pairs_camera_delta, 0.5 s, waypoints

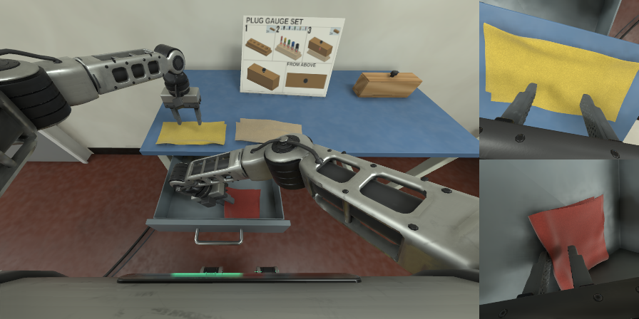R -45 152 578, 53 51 68, 85 -30 -43, 27. L -186 -143 593, 0 58 81, -100 -1 0, 64. Base. Head 0 54. Camera 1320, 0 -58 -81

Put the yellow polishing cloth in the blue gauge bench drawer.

R: position x=-14 y=-27 z=-39 rotation rx=+0.3 ry=-7.0 rz=+4.7 grip=+4 | L: position x=+0 y=+1 z=-1 | base forward=+0 left=+0 turn_left=+0.0 | head pan=-0.2 tilt=-0.1
